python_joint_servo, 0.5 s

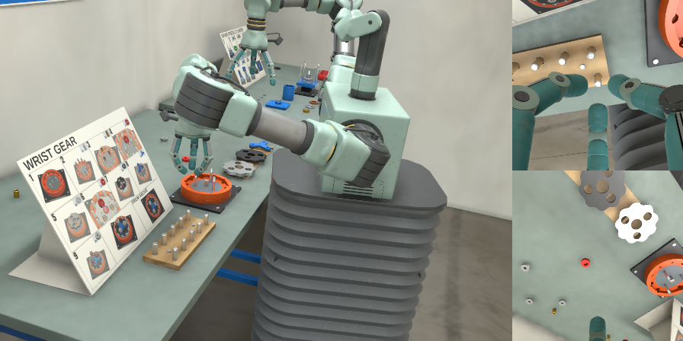R joints 8 133 2 113 -78 101 77, 311 -419 295, 0 0 -100, 0 100 0, 142, tips 0 -82 147, 71 41 147, -71 41 147. L joints 111 23 -98 110 -103 102 -34, 422 57 156, 0 1 -100, 5 -100 0, 21, tips 0 19 147, 16 -9 146, -16 -9 146. Torso joints 316. Base. Camera 262 1250 676, 0 -92 -39, -99 -4 11
right.servo_j([0.137, 2.317, 0.043, 1.965, -1.357, 1.766, 1.339])
right.gripper.move(0.142)
right.move_thumb(0.000, -0.082, 0.147)
right.move_index(0.071, 0.041, 0.147)
right.move_middle(-0.071, 0.041, 0.147)
left.servo_j([1.941, 0.398, -1.706, 1.924, -1.801, 1.774, -0.586])
left.gripper.move(0.021)
left.move_thumb(0.000, 0.019, 0.147)
left.move_index(0.016, -0.009, 0.146)
left.move_middle(-0.016, -0.009, 0.146)
torso.move(0.316)
base.move(0.000, 0.000, 0.000)

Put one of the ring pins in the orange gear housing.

left.servo_j([1.867, 0.434, -1.742, 1.999, -1.871, 1.712, -0.512])
